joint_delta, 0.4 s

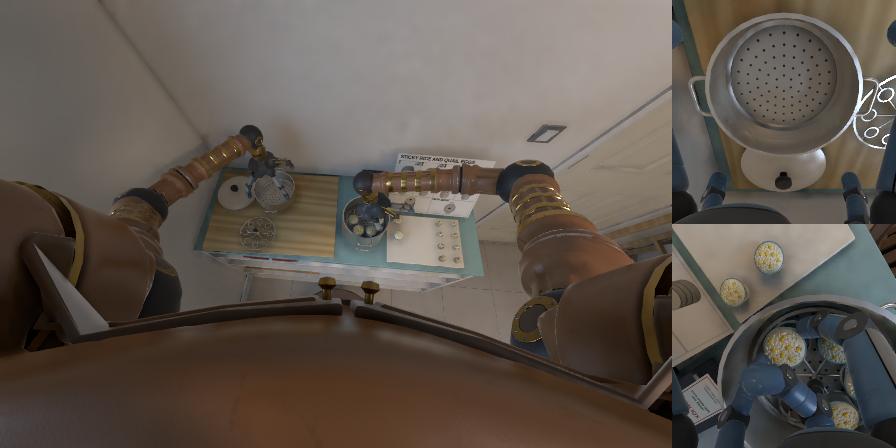R joints 31 64 -121 100 55 -87 -16, 524 -141 148, -1 -33 -94, -16 93 -33, 96, tips 0 -141 158, 30 1 180, 0 -26 113, -31 0 180. L joints 59 54 -98 80 55 -78 75, 675 374 143, -1 0 -100, -67 -74 0, 195, tips 0 124 169, 123 0 170, 0 -124 170, -124 0 170. Torso joints 650. Base. Camera 97 7 1050, 39 4 -92, 10 -100 0

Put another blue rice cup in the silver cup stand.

R494493490484492517501499t500500500i490500496m500500500r510500496 L499499500498500501499499t500500500i500500500m500500500r500500500 T501 B500500500
